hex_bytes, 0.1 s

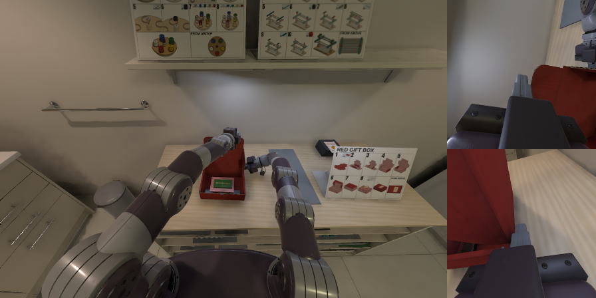R 88 740 591, -88 47 4, 5 0 100, 0. L 65 473 603, 38 39 84, -2 91 -41, 0. Base. Camera 798, 0 69 72, 100 0 0

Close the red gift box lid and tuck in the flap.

800800800800800800FFF7FE8037F4800800800FFF800800800
